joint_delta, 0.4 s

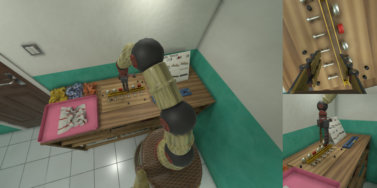R joints -16 26 26 87 0 41 -60, 618 165 129, 0 0 -100, 97 -25 0, 47. Torso joints 255. Base. Camera 46 177 931, 50 -13 -85, -25 -97 0

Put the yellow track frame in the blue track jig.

R483542496461499498410490 B500500500
